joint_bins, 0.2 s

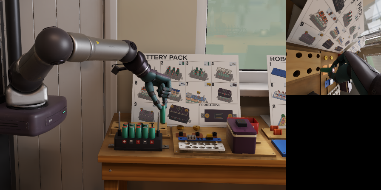R joints 50 68 94 121 -103 51 17, 504 141 106, 36 -21 -91, 50 86 0, 5, tips 15 32 124, 16 60 125, 7 44 66, -10 41 58, -21 40 53. Torso joints 572. Base. Camera 734 -1326 475, -20 96 -22, 98 20 1

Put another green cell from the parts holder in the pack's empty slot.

145 126 143 128 148 131 109 0 128 128 128 128 128 128 128 128 126 128 129 127 128 129 127 128 128 128 128
